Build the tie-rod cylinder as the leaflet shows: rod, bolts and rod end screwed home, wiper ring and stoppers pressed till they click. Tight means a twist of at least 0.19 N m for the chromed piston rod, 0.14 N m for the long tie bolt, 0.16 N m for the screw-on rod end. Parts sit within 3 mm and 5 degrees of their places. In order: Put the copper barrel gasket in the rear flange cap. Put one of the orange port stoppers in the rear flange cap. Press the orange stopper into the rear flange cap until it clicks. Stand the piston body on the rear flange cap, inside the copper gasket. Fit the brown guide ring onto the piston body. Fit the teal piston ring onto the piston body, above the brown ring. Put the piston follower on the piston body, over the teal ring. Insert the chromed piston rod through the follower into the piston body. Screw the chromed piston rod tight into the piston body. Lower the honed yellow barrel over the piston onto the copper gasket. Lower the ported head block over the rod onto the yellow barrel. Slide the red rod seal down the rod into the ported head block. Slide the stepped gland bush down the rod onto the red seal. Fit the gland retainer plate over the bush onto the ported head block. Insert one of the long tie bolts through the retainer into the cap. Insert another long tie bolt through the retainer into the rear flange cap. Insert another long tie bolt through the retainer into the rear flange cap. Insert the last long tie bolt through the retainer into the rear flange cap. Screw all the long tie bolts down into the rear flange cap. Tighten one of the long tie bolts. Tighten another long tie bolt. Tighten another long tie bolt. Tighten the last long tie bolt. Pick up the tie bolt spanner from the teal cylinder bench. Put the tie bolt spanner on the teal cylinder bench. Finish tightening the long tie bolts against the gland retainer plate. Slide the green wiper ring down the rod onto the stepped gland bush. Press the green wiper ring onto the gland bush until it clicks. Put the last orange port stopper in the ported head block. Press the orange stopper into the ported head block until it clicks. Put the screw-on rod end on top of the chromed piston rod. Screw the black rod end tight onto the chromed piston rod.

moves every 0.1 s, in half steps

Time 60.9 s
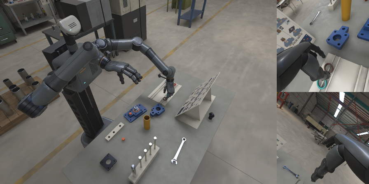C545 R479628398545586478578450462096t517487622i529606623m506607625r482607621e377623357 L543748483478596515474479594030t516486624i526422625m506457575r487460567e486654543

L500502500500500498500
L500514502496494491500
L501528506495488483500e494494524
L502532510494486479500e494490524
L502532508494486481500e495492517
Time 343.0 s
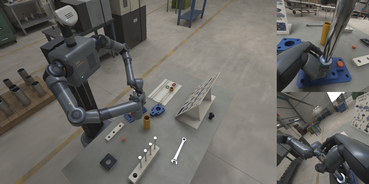C545 R480708452449532580584499554052t517512623i527581625m506581625r487540566e405667373 L478753453449571452425490565018t517477623i526430625m506455564r486458557e453680568

R498506500528512517500e472558522
R498506500527512515500e472556524
R498504502527512513500e472552526
R498504502523510512500
R498502502516506507500e483528516
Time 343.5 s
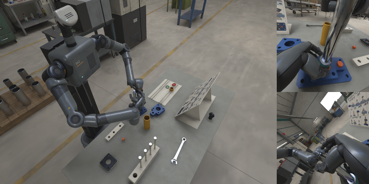C545 R480709452456503590590499544052t517512623i527581625m506581625r487540566e398681379 L478753453449571452425490565018t517477623i526430625m506455564r486458557e453680568

R500500502507504505500
hold
R500500500500500500500
hold
R498500502t500503500i500497500m500497500 Lt504481495i498521493
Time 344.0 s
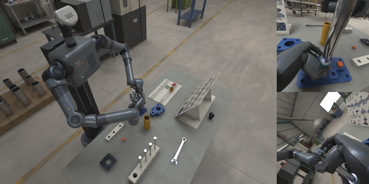C545 R480709452457501590590499543052t517512623i527581625m506581625r487540566e397683380 L478753453449571452425490565018t517477623i526430625m506455564r486458557e453680568

R493500505t500505500i500495500m500495500 Lt504476493i498526490
R488500511t500505500m500495500
R488500512t500505500i500495500m500494500
R490498510t500504500i500495500m500494500 Lt504475493
R493500507t500504500i500495500m500494500
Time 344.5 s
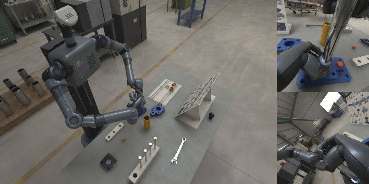C545 R477709454457501590590500543037t517519624i526573625m506572625r487540566e395684379 L478753453449571452425490565018t517477623i526431625m506455564r486458557e454680568

R497500505t500504500i500495500m500494500
Rt500504500i500495500m500494500
Rt500504500i500495500m500494500
Rt500504500i500495500m500494500
Rt500504500i500495500m500494500
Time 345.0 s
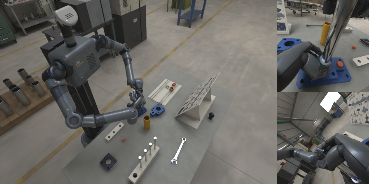C545 R477709455457501590590500543025t517524624i525567625m506564625r487540566e395684379 L478753453449571452425490565018t517477623i526431625m506455564r486458557e454680568

Rt500504500i500495500m500494500
Rt500505500i500495500m500494500
Rt500505500i499495500m500494500
Rt500505500i499495500m500494500
Rt500505500i499494500m500494500
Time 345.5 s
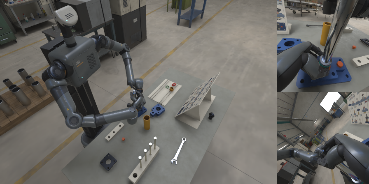C545 R477709455457501590590500543009t517531624i525559625m506554625r487540566e395684379 L478753453449571452425490565018t517477623i526431625m506455564r486458557e454680568

Rt500505500i500499500m500496499
Rt500505500
Rt500507498i500494498m500496498
Rt501516494i499488496m500491495r500500497
Rt503523490i499484494m500487493
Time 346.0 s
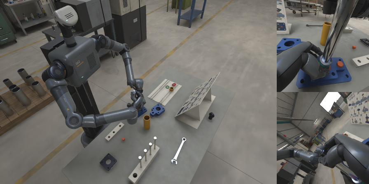C545 R477709455456501590590500544001t517536623i524556625m506551624r487540566e395684379 L478753453449571452425490565018t517477623i526431625m506455564r486458557e454680568

Rr500500497
R500500500500502500500i499486494r500500497
R500500498500510500500r500500497
R500500498500520500500r500500497
R498500498500526500500
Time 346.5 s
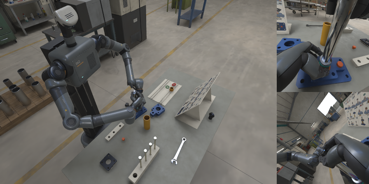C545 R477709455466501594594500534000t517539622i524554624m506548623r487540560e391685378 L478753453449571452425490565018t517477623i526431625m506455564r486458557e454680568

R498500498500526500500m500492496r500501497
R500500498500526498500
R500500500500522500500
R500500500500514500500t502518493r500501498
hold
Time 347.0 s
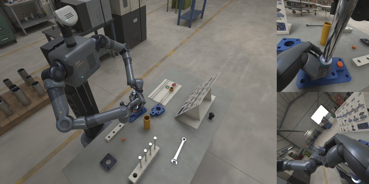C545 R477709455483501598598499517000t517540621i524554623m506547623r487542558e381686375 L478753453449571452425490565018t517477623i526430625m506455564r486458557e454680568

hold
R500500500500502500500
R498500502502512500500
R499500504502522500500
R497500507500530500500
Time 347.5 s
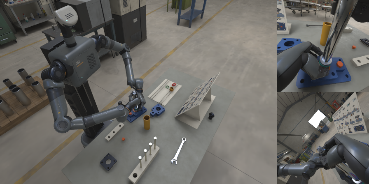C545 R478709455494501600600499506000t517540621i524553623m506546623r486543557e378687375 L478753453448571452425490565017t516477623i526430625m506455564r486458557e454680568

R498500509500534500500
R497500507502534500500
R499500504502530502500 L503500504
R500498502502520502500
Lt507476493
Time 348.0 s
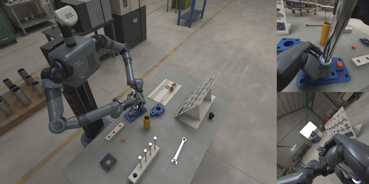C545 R478709456517502598598498483000t517540621i524553623m506546623r486543557e369689376 L478753453448571452425490566017t515477623i526430625m506455564r486458557e454679568

hold
hold
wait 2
R499498506m500495497r500500499
hold
hold
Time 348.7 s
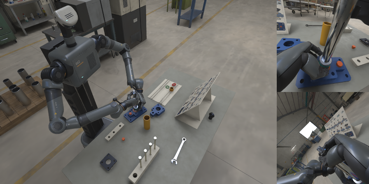C545 R478709456517502598598498483000t517540621i524553623m506546623r486544557e369689376 L478753453448571452425490566017t516477623i526430625m506455564r486458557e454679568

hold
R498498502502510502500
R500498502502518502500
R499498504502516502500
R499498504
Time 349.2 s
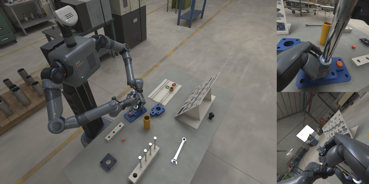C545 R479709456526502597597499474000t517539621i524553623m506546623r486544557e367690376 L478753453448571452425490566017t516477623i526430625m506455564r486458557e454679568

hold
hold
L500500502500500500500
hold
hold
hold
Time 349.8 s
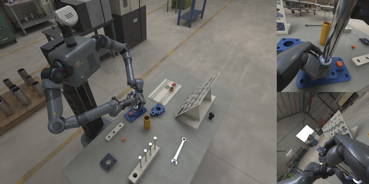C545 R479709456526502597597499474000t517539621i524553623m506546623r486544557e367690376 L478753453448571452426490566017t516477623i526430625m506455564r486458557e454679568

L500500500500500500500
Lt508476493
hold
hold
L500498502t505482496i498519495
L503498504500496500500t501495499i499505499
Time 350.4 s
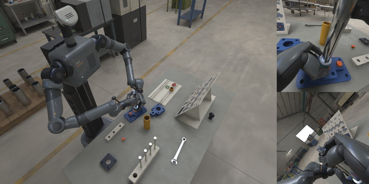C545 R479709456526502597597499474000t517539621i524553623m506546623r486544557e367690376 L478753453448571453426490567018t517477623i526431625m506455564r486458557e455679568

L503498506t499501500i500499500
R498498502 Lt500501500i500499500
Lt500502500i500499500
L502500502t500502500i500499500
Lt500506500i500495500m500501502r500501502
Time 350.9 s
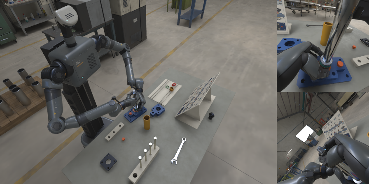C545 R479709456526502596596499474000t517539622i524553623m506546622r486544557e367690376 L478753454448571452425490565022t516480623i526427625m506455564r486458557e454679568

Lt500511500i501488499m500500506r500501505
Li501491500m500501507r500501505
Rt502519492m500496498 Lm500501507r500501506
Li500499500m500500505r500501505
Lr500501504
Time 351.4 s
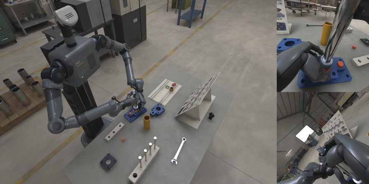C545 R479709456526502596596499474000t517539621i524553623m506546623r486544557e367690376 L479753453448571452425490565037t516490623i527417625m506457572r487459563e454679568

Lm500499502
Lr500500501
L500496502m500500501
L508486509
L518474517
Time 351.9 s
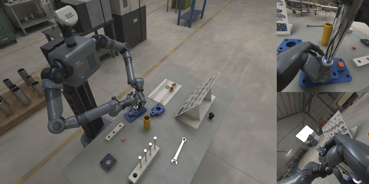C545 R479709456526502596596499474000t517539621i524553623m506546623r486544557e367690376 L480751455449571452425490565038t516491623i527417625m506456575r487460566e455678569

L525464524
L528460527
L525464524
L518476517
L507488507
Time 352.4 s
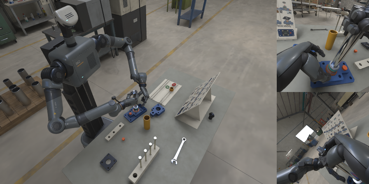C545 R479709456526502596596499474000t517539621i524553623m506546623r486544557e367690376 L486743460449571452425490565038t516491623i527417625m506456575r487460566e459667573

L500496502
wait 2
Rt501514495i499492497m500497499
Rt500504499i500498500m500499500r500499500
Rt500499500i500501500m500501500r500500501
Rt500499500r500500501
R500498500502500500500t500499499i500501499m500502499r500501500
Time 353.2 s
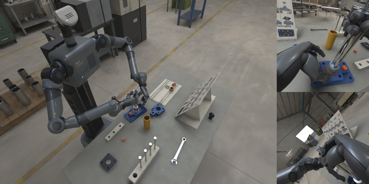C545 R479709456526501596596499474000t517537622i524555624m506548623r486544557e366690377 L486743460448571452425490565038t516491623i527417625m506456575r487460566e460667573

Rt500499500i500502500m500503500r500500499
Rt500493500i501507500m500510500r500499501
Rt500485502i501515501m500519502r500498504
Rt500480502i502521501m500523502r500496508
Rt500481501i502518501m500522501r500498506
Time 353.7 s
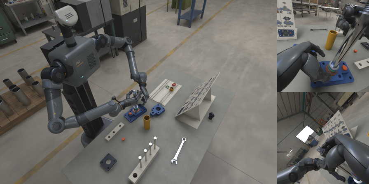C545 R479708456526501596596499474034t517520624i526573624m506569625r487541563e366690377 L486743460448571452425490565038t516491623i527417625m506456575r487460566e460667573

Rt500489500m500514500r500497508
Rt500496500r500499507
Rr500499507
hold
hold
Rr500501500
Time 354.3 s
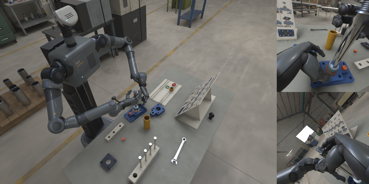C545 R479709456526501596596499474050t517513624i527580625m506580624r487539571e366690377 L486743460448571452425490565038t516491623i527417625m506456575r487460566e460667573

Rr500501499 L500494500
L502472500500504498500
R499500496r500501499 L507446497500508498500
R494500481r500501499 L522426486502512498500
R488500461r500500499 L538422476504514497500
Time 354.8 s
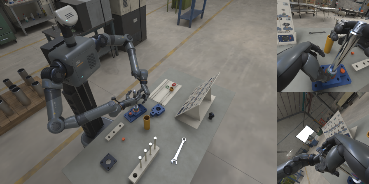C545 R479709456526501596596499474050t517513624i527580625m506580624r487540570e365690377 L487735460447572454427491568038t516491623i527417625m506456575r487460566e463660574

R483496442r500500498 L560444462504516497500
R482492436r500499498 L575470447502516498500
R489482455r500500498 L569486427502516498500
R496474480 L553496416501516496500
R499482494 L527500407501516496500
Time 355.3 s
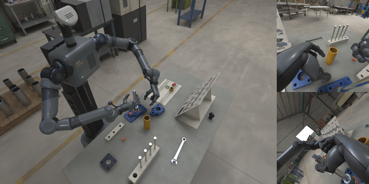C545 R475705443526501596596499474050t517513624i527580625m506580624r487540567e358686373 L505725444443574465440491579038t516491623i527417625m506456575r487460566e474664556

L503500402501516496500
R498498500 L482500399501514496500
L471500406501512496500e517504419
L471500426501510496500
L478500451501506496500
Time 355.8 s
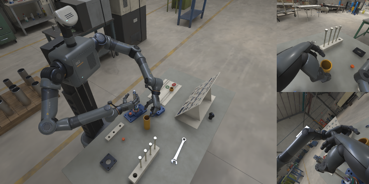C545 R475704442526500596596499474050t517513624i527580625m506580624r487541567e358686373 L501725419441576474451492587038t516491623i527417625m506456575r487460566e480667532

L488500478
L497498494
hold
hold
hold
hold
